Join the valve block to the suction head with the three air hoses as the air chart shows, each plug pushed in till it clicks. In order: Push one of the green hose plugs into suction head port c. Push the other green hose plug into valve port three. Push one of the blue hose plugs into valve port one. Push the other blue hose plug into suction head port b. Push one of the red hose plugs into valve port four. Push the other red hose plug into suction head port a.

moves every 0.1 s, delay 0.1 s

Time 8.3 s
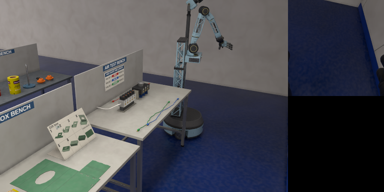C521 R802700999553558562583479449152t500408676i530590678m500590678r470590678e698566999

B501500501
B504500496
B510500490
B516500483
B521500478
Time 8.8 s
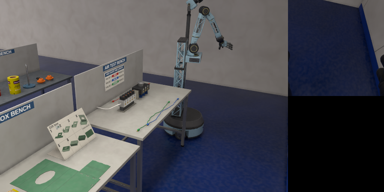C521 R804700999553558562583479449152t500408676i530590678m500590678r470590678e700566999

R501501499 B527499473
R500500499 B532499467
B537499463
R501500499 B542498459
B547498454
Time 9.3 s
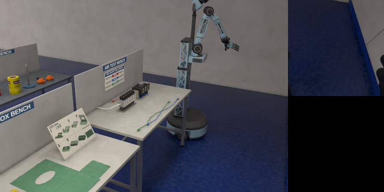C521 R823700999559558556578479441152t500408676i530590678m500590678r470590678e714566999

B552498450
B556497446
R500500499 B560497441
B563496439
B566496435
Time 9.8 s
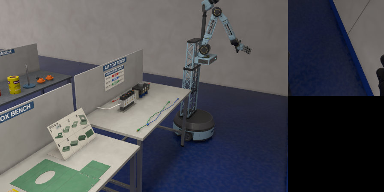C521 R852700999568558544565479427152t500408676i530590678m500590678r470590678e737566999

B569496433
B571495431
B573495428
R499500498 B575495428
B576495427
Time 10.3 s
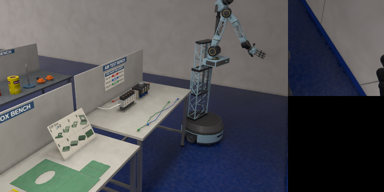C521 R878700999577558525545479413152t500408676i530590678m500590678r470590678e760566999

B576494425
B577494425
B577494426
B576495427
B575495428
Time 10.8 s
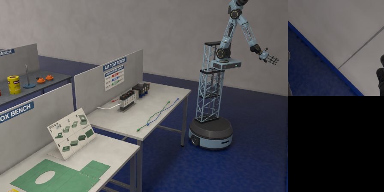C521 R887700999581558506522479405152t500408676i530590678m500590678r470590678e776566999

B574495428
B572495429
B570495432
B567495435
B564495438
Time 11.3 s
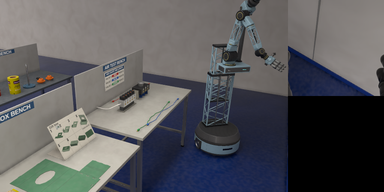C521 R880700992580558484496479402152t500408676i530590678m500590678r470590678e780566999

B561496442
R500499501 B557496447
B553497450
B548497455
B544497459
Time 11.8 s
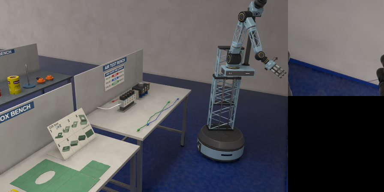C521 R858700937574558466474479406152t500408676i530590678m500590678r470590678e775566999

B539498464
B534498471
B529499476
B523499482
R501500501 B518499487
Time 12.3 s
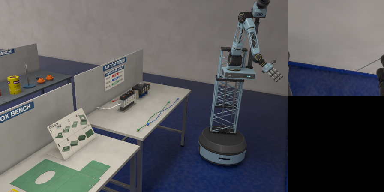C521 R836700902568558455459479411152t500408676i530590678m500590678r470590678e768566998

B512499491
B506499496
B502499497
R501499502 B502499492
B504499485
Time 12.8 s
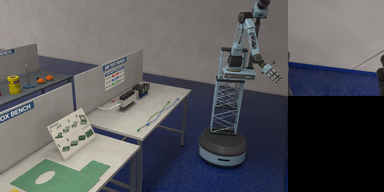C521 R832700894566558453457479412152t500408676i530590678m500590678r470590678e766566992

B507499479
R498500499 B509499475
B511499470
B513499464
B516499458
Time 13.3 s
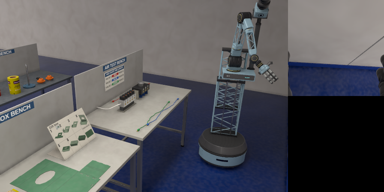C521 R819700885562558448450479416152t500408676i530590678m500590678r470590678e762566989

B518499454
B520499449
B521498444
R499500500 B523498440
B524498437
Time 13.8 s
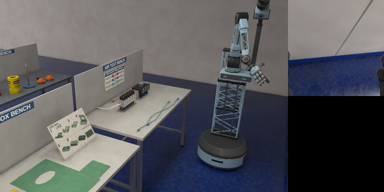C521 R787700868551558437434479428152t500408676i530590678m500590678r470590678e751566981

R499500500 B525498435
B526498432
B528498429
B528498427
B529498426
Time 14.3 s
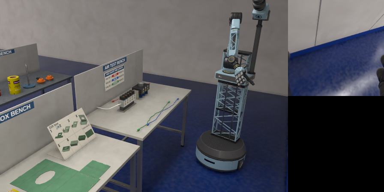C521 R744700856535558426419479445152t500408676i530590678m500590678r470590678e733566973

B529498424
B529498423
R499500500 B529498423
B529498424
B528498424
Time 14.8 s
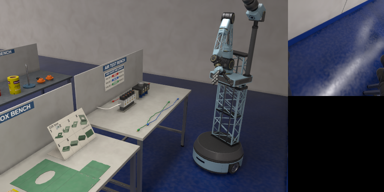C521 R682700856509558419406479474152t500408676i530590678m500590678r470590678e712566971

B528498425
B527498428
B526498431
B525498433
B524498436
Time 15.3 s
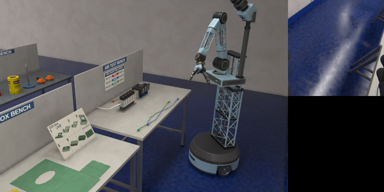C521 R632700873486558420402479502152t500408676i530590678m500590678r470590678e692566974

B522499441
B520499446
B519499449
R501499500 B517499453
B515499459
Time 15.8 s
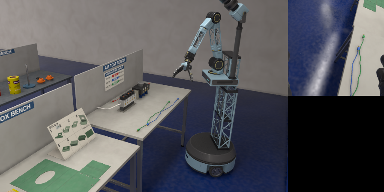C521 R597700895469558425405479523152t500408676i530590678m500590678r470590678e678566981

B512499464
B510499470
B508499475
B506499481
R501500499 B504499488
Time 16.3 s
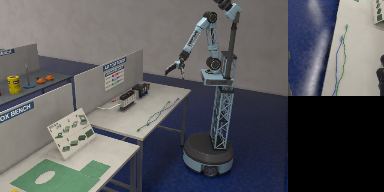C521 R580700911460558429409479535152t500408676i530590678m500590678r470590678e671566986

hold
R501500499
hold
hold
hold
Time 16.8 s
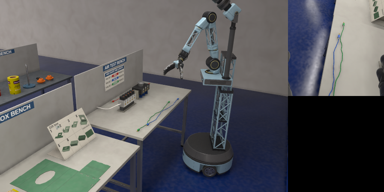C521 R577700913458558430409479536152t500408676i530590678m500590678r470590678e670566986

hold
hold
Ri500501500r500501500 B500500500
Ri500507497r500507497
Ri500517491r500517491
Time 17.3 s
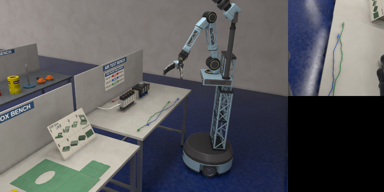C521 R577700913458558430409479537152t500408676i530591678m500590678r470591678e670566986

Ri500523487r500523487
Ri500522487r500522487
Ri500519487r500519487
hold
Ri500506495r500506495
